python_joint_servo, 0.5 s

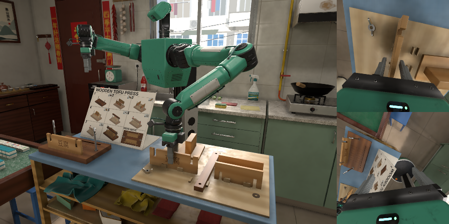R joints 105 27 -88 102 -76 95 -84, 536 -59 372, 0 -1 -100, -34 -94 1, 110. L joints 65 94 -95 104 -96 60 -44, 381 608 55, 0 0 -100, -83 -56 0, 38. Torso joints 750. Base. Camera 825 1280 476, -51 -82 -27, -85 53 0
right.servo_j([1.824, 0.468, -1.542, 1.780, -1.325, 1.666, -1.463])
right.gripper.move(0.110)
left.servo_j([1.130, 1.643, -1.663, 1.817, -1.684, 1.049, -0.767])
left.gripper.move(0.038)
torso.move(0.750)
base.move(0.000, 0.000, 0.000)

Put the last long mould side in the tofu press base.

right.servo_j([1.824, 0.467, -1.542, 1.779, -1.325, 1.666, -1.463])
left.servo_j([1.130, 1.641, -1.662, 1.814, -1.682, 1.050, -0.768])
left.gripper.move(0.000)
